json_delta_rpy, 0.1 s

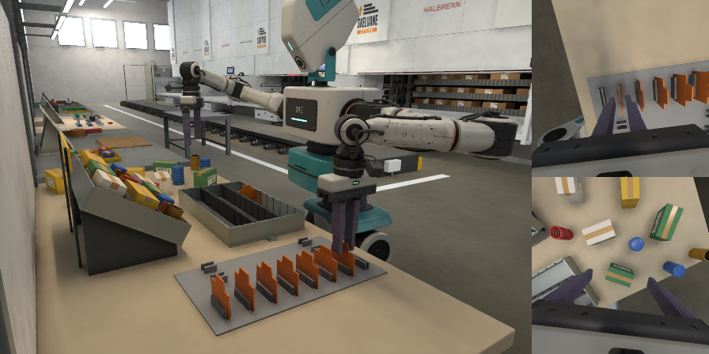R 413 -367 1037, 0 0 -100, -50 -87 0, 128. L 273 438 904, 0 0 -100, 99 12 0, 24. Base. Camera 747 1058 1259, -40 -88 -25, -91 41 1

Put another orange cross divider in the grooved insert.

{"left": {"position": {"x": -0.2, "y": 0.0, "z": -2.6}}}
